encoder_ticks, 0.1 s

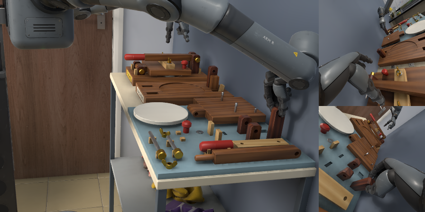R joints 68 76 -103 53 -13 63 54, 619 -446 910, 26 -1 -96, 18 98 4, 18, tips 17 28 124, 25 62 125, 6 63 124, -13 40 66. L joints 41 52 -21 84 96 -72 -46, 652 234 978, 8 -19 -98, -39 90 -21, 71, tips 17 13 122, 29 -106 124, 6 -44 75, -13 -40 67. Torso joints 652. Base. Camera -91 -1167 1246, 41 85 -34, 91 -41 6
2817,2914,882,2646,1906,2759,2665,18,17,28,124,25,62,125,6,63,124,-13,40,66,2519,2642,1806,3000,3144,1224,1527,71,17,13,122,29,-106,124,6,-44,75,-13,-40,67,652,0,0,2048

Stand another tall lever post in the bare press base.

2817,2914,882,2646,1906,2760,2665,2,19,45,119,24,53,122,6,56,121,-13,40,63,2519,2642,1807,3000,3144,1224,1527,71,17,13,122,29,-106,124,6,-44,75,-13,-40,67,652,0,0,2048
